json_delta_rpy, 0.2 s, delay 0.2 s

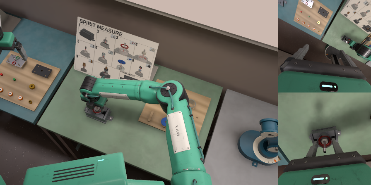R 567 131 81, 0 0 -100, -33 -94 0, 50. L 605 420 433, 1 -1 -100, 0 -100 1, 110. Base. Camera 30 -101 1326, 45 2 -89, 6 -100 0

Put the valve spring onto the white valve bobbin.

{"right": {"position": {"x": 0.5, "y": -0.8, "z": 22.9}}}
